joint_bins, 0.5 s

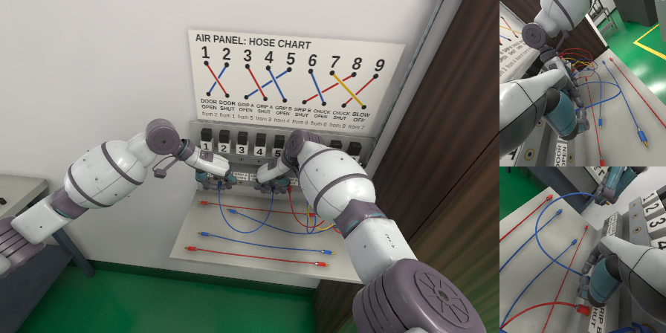R joints 89 9 -76 52 92 -69 -74, 856 87 106, 26 -12 -96, -27 95 -19, 0, tips 24 44 133, 27 71 134, 8 54 89. L joints 50 43 -25 104 69 -73 -31, 720 226 172, 22 -2 -98, -49 86 -13, 0, tips 25 -44 133, 27 -71 135, 8 -56 78. Torso joints 537. Base. Camera 276 -102 708, 70 35 -63, 48 -88 4

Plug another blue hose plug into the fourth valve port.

131 149 123 175 127 130 157 9 128 128 128 128 128 128 128 128 128 128 128 128 128 128 128 128 0 127 128 129 128 128 128 128 128 128 128 128 128 128
